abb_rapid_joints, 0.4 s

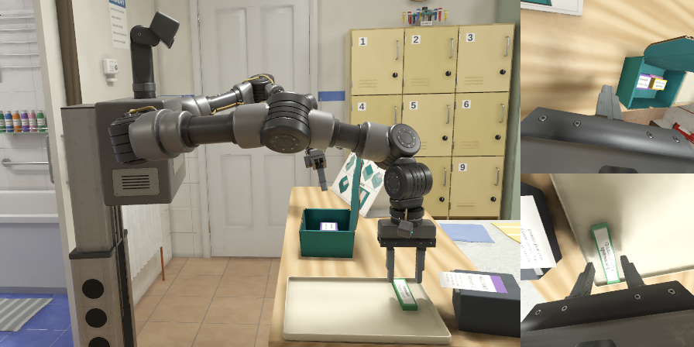R joints 100 27 -135 45 -67 34 29, 657 -450 50, 0 0 -100, -99 14 0, 47. L joints 107 27 -113 97 -48 13 -25, 587 109 118, 13 -40 -91, -19 -91 38, 0. Torso joints 755. Base. Camera 318 -1365 472, 4 98 -20, 100 -5 -3
T_ROB_R: MoveAbsJ [100.4,27.1,-134.5,44.6,-66.6,34.0,29.3], vmax, fine, tool0;
T_ROB_R: g_MoveTo 46.8;
T_ROB_L: MoveAbsJ [107.1,27.2,-112.9,96.8,-47.6,13.4,-24.7], vmax, fine, tool0;
T_ROB_L: g_MoveTo 0.0;
Set_torso [754.9];
Set_base [0.0,0.0,0.0];

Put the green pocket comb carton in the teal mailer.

T_ROB_R: MoveAbsJ [96.6,27.4,-130.5,42.4,-67.0,30.9,27.7], vmax, fine, tool0;
T_ROB_L: MoveAbsJ [107.3,27.3,-112.9,96.9,-47.7,13.4,-24.6], vmax, fine, tool0;
Set_torso [754.0];
